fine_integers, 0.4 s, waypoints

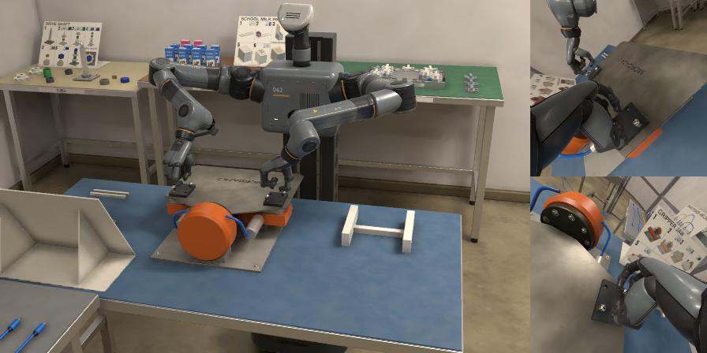R 554 -276 143, -2 -1 -100, 98 -21 -2, 9, tips 18 28 108, 25 63 109, 6 44 75, -13 40 67. L 546 35 144, 0 0 -100, 16 99 0, 9, tips 18 -28 108, 25 -64 109, 6 -43 75, -13 -41 66. Base. Camera 2228 516 990, -87 -27 -41, -28 96 -3
55426,-27554,14329,-24367,-19708,281,893,1761,2803,10825,2543,6325,10923,560,4366,7455,-1307,3989,6661,54570,3481,14362,2475,31269,28,888,1763,-2829,10797,2549,-6391,10929,560,-4342,7519,-1313,-4050,6647,0,0,0

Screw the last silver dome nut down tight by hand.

57769,-29163,14329,-21416,-22905,339,976,1767,2786,10817,2513,6294,10921,560,4367,7467,-1327,3987,6673,56585,1568,14362,-1871,31291,-6,873,1759,-2822,10798,2522,-6347,10921,560,-4344,7532,-1339,-4048,6658,1,0,2
